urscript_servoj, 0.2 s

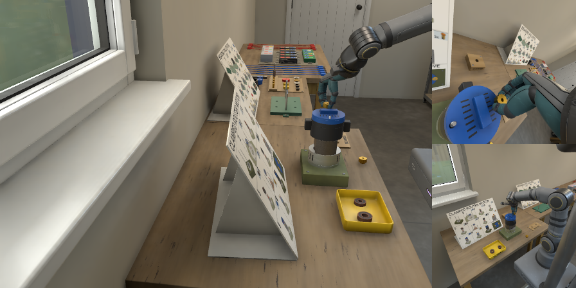R joints 6 -3 13 115 -38 57 84, 446 -36 203, 0 2 -100, 53 -85 -1, 17, tips 14 25 104, 17 54 106, 3 54 105. Torso joints 573. Base. Camera 572 1120 575, 16 -90 -40, -99 -17 -1
servoj([0.0994, -0.0494, 0.2287, 2.0025, -0.6709, 1.0026, 1.4621])
rq_move(202)
set_thumb([0.014, 0.025, 0.104])
set_index([0.017, 0.054, 0.106])
set_middle([0.003, 0.054, 0.105])
set_torso([0.573])
set_base([0.000, 0.000, 0.0000])

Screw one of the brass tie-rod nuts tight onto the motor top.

servoj([0.0522, 0.2016, 0.2579, 1.7174, -0.6713, 1.4659, 1.9991])
rq_move(250)
set_thumb([0.016, 0.044, 0.097])
set_index([0.016, 0.038, 0.100])
set_middle([0.004, 0.045, 0.102])
set_base([0.000, 0.000, -0.0004])
